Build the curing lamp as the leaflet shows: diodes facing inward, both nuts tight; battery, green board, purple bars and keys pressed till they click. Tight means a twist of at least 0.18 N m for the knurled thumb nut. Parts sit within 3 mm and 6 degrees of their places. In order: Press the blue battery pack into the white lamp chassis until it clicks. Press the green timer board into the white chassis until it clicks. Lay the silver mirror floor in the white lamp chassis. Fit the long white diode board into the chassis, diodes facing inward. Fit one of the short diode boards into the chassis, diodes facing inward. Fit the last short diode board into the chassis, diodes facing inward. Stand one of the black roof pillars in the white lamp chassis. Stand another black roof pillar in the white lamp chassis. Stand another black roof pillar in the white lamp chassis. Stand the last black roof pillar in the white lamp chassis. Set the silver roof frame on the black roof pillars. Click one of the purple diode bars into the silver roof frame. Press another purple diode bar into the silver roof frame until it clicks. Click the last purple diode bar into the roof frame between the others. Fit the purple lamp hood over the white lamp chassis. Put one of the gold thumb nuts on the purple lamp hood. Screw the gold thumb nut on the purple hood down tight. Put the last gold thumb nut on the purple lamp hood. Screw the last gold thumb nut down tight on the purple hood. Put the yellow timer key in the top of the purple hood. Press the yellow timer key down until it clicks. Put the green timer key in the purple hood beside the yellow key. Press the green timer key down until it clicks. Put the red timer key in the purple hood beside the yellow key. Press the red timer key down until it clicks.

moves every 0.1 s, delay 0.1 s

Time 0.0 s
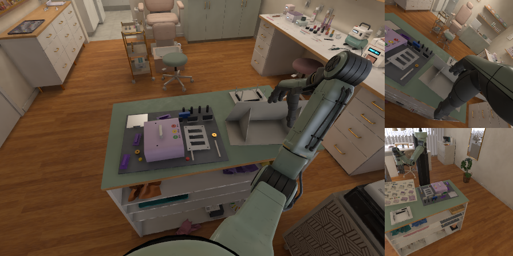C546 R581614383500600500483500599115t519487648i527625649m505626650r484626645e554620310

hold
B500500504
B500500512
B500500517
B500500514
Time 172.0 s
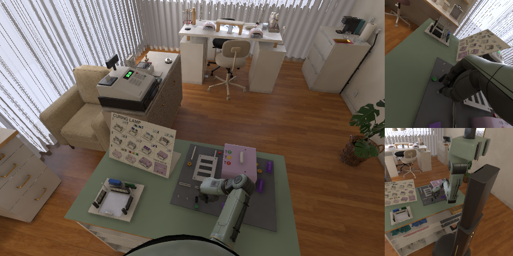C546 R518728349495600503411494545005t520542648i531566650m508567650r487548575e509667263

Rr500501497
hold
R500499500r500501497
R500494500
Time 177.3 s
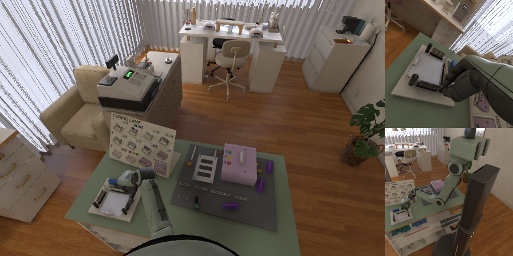C546 R420731360498600503411497545005t520542648i531564649m508566649r487552567e485665271

R501503500
R500501500
R500500500
hold
hold
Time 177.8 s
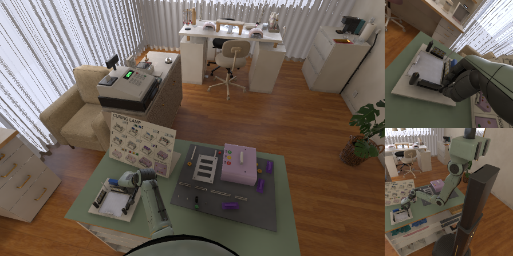C546 R420732360498600503411497545007t520541649i531566650m508567650r487552567e485665271

hold
Rt500506498i499498499m500497498
Rt500501500i500500501m500499500
Rt500499500i500501500m500501500
Rt500499500
R500500500t500499500i500501499m500501500
Rt500499500m500501500
Rt500495500i500506500m500506500r500500501
Rt500494500i500511500m500510500r500498505
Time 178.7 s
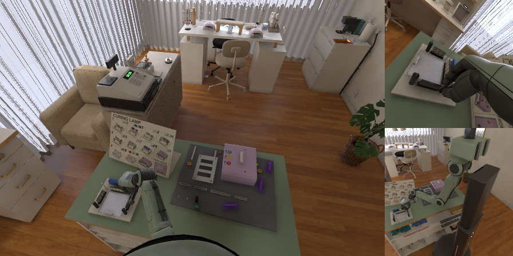C546 R420732360498600503411497545009t520539649i531567649m508569650r487552567e486665271

Rm500508500r500499506
Rt500499500i500505501m500503500r500499506
Rt500502500r500499506
Rt500502500r500498505
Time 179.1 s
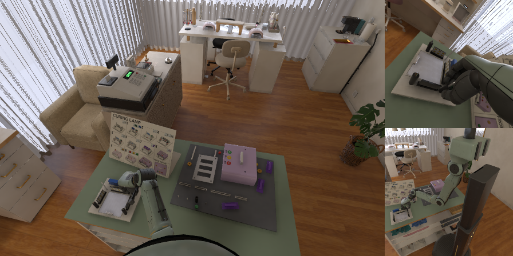C546 R420732360498600503411497545024t520534649i531577650m508577650r487551574e486665271

R500499500r500498505
R500498500
R500496500
R500493500
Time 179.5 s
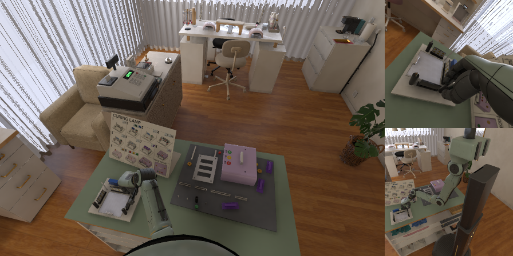C546 R420732360498600503411497545021t520536649i531576650m508576650r487548579e486665271

R500487500
R501480500
R500476500
R500476500
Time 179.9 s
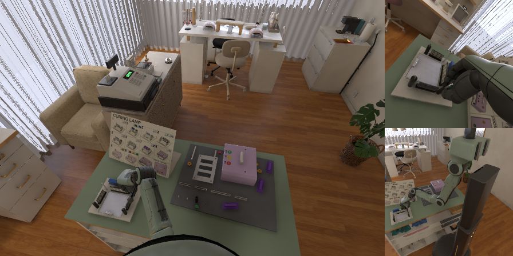C546 R420725360498600503411497545021t520536649i531576650m508576650r487548580e486665270

R500481500
R500487500
R500493500
hold
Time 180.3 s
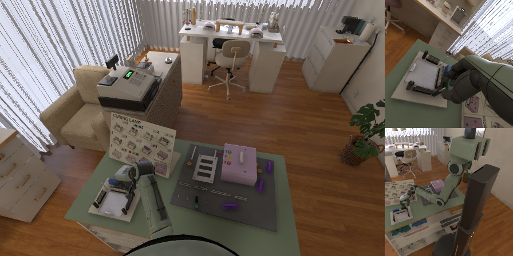C546 R420717360498600503411497545021t520536649i531576650m508576650r487548580e486665270

hold
hold
R503496500t500497500i500503500m501504500
R508491499t500493500i500507500m501507500
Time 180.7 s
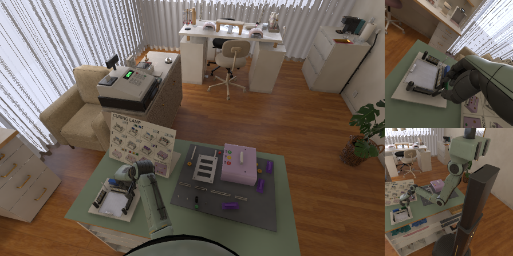C546 R421717360498600503411497545022t520536649i531577650m508577650r487548580e486665270

R518490498500501500500t500491500i500509500m500509500
R528491498500503500500
R539492496500504501500
R548493496500504501500m500501500
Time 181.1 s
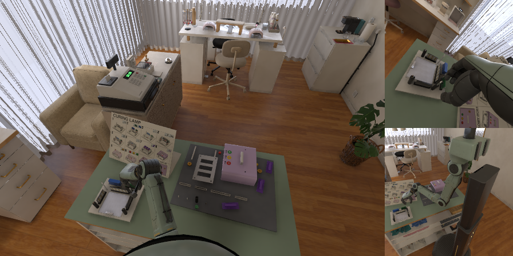C546 R433712359497600504413496548039t519527649i531586650m508585650r487548580e491667266

R556496495499504500500
R560498494499505500500
R561501494499506500500
R561502494499506500500
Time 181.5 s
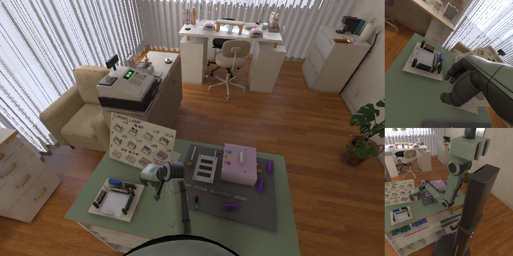C546 R458711356496600504417495555040t519527649i531586650m508586650r487548580e497669257

R561504494500505500500
R562507495500505499500
R560509495499505499500
R556511495499505500500
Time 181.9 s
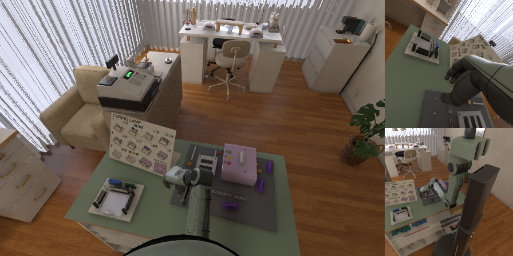C546 R485713354495600504421494561040t519527649i531586650m508586650r487548580e500669253

R549513496499504499500
R541514496499503499500
R530516497500503499500
R520517499500502499500
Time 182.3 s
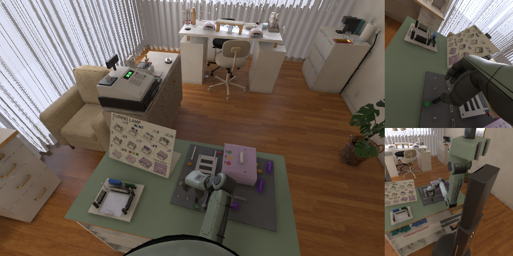C546 R503719352494600504425493566040t519527649i531586650m508586650r487548580e502669254

R511515500
R504511500
R500506500
hold
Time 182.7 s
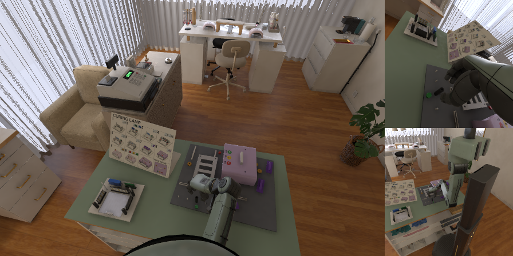C546 R506724352495600504425494566040t519527649i531586650m508586650r487548580e502669254

hold
hold
R500508500t500504500i500495500m500497500
R500516500500501500500t500505500i500494500m500495500
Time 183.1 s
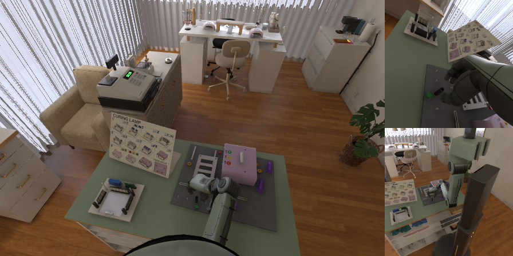C546 R506726352495600504425494566039t519527649i531585650m508585650r487548580e502669254

R500518500t500505500i500493500
R500516500t500504500i499493500m500495500
R500512500t500504500i499493500m500495500
R500508500t500504500i500493500m500495500
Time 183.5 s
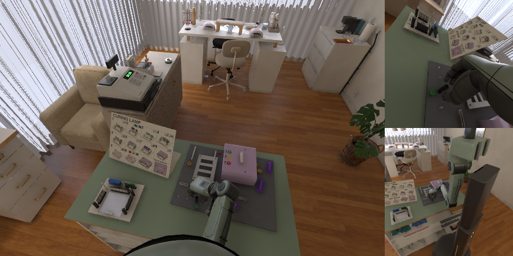C546 R506733352495600504426494567025t520533649i531576650m508579650r487548580e503669254

Rt500504500i500493499m500495500
Rt500504500i500493499m500495500
Rt500504500i500494500m500495500
Rt500505500i500496500m500495500
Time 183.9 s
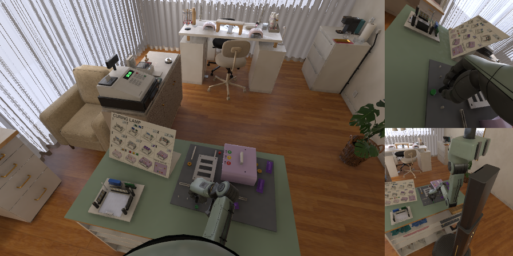C546 R506734352495600504426494567013t520538649i531568650m508573650r487548580e503669254

Rt500505500i500495500m500495500
Rt500502500i500497500m500495500
Rt500499500i500499500m500495500
Rt500506499i499497499m500499499
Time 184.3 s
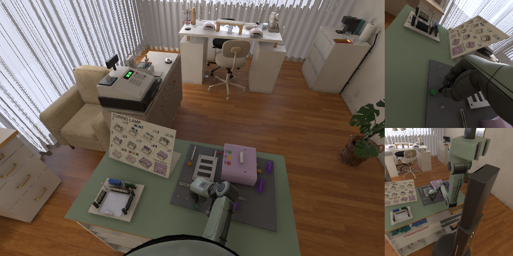C546 R506734352496600504426494567009t520539649i531565651m508568650r487548580e503669254

R500498500t501513496i499495498m500497498r500500497
R500496500t501516495i498494497m500497497r500500496
R500493500i498493497m500495497
R500491500i498492497m499493497r500500497
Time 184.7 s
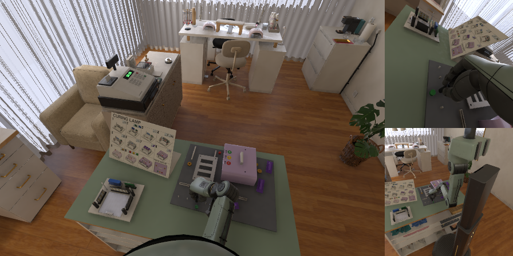C546 R506732352496600504426494567005t519543648i531565650m508569650r487548576e502669254

R500490500t502512497r500500497
R500491500r500500497
R500495500t503512497r500501497
R500498500t503513496m500493497r500501497
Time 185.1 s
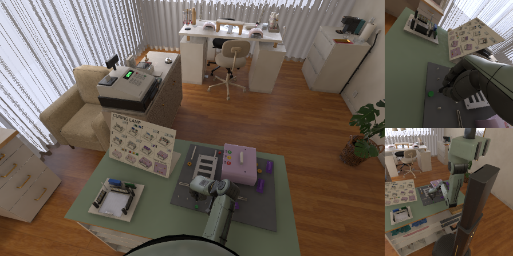C546 R506728352496600504426494567005t518542649i531564650m507568650r487549573e502669254

hold
Rt503514496r500501497
Rr500501497
Rt503515496m500492497
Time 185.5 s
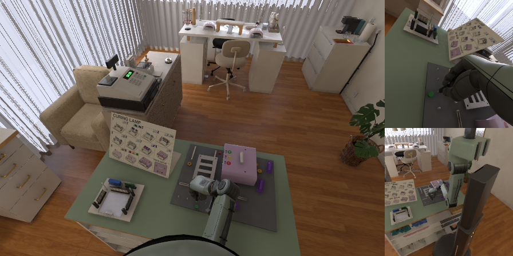C546 R506728352496600504426494567005t519543649i531564650m508568650r487550569e502669254

R500499500t503515495i498492497r500502498
R500494500
R498488500t503516495m499491496
R490482501
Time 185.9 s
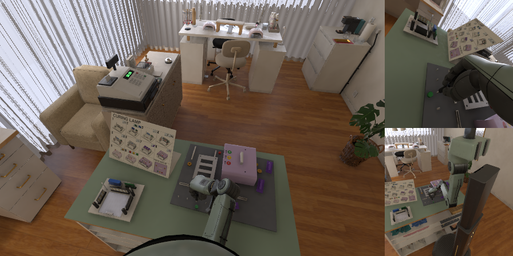C546 R505726352496600504426494567004t519543649i531564650m508568650r487552567e502669254

R481478503
R468477504t503517495i498491497
R457478505
R448480507t503517494m500491495
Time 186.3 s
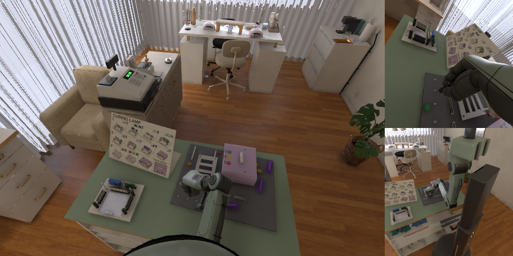C546 R492716354496600504426494567004t519543649i531564650m508568650r487552567e500669252

R443482507500500500500
R441485507
R440488508501499500500
R439490508
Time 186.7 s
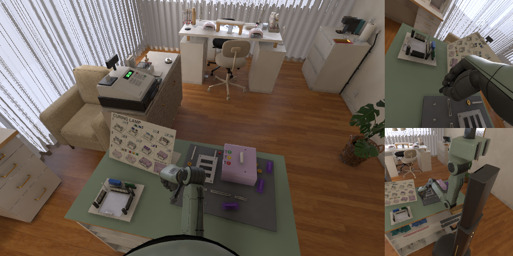C546 R466709357497600504425496566004t519543648i531564650m508568650r487552567e497669254

R439491508500500500500
R439493508
R438494508
R438495508501500501500
